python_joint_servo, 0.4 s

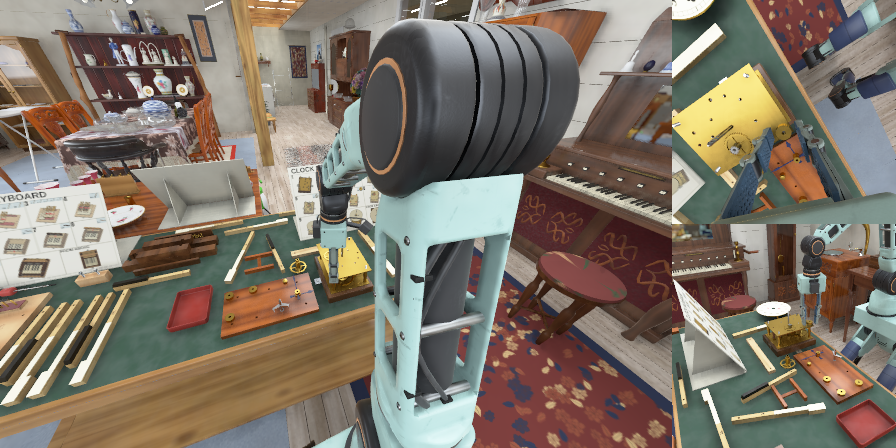R joints 12 9 4 116 0 55 -77, 421 -56 121, 0 1 -100, -94 35 1, 39. Torso joints 230. Base. Camera 2 103 603, 76 -30 -58, -37 -93 0
arm.servo_j([0.216, 0.159, 0.075, 2.025, -0.007, 0.962, -1.348])
arm.gripper.move(0.039)
torso.move(0.230)
base.move(0.000, 0.000, 0.000)

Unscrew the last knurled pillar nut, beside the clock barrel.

arm.servo_j([0.171, 0.156, 0.026, 2.027, 0.003, 0.961, -0.856])
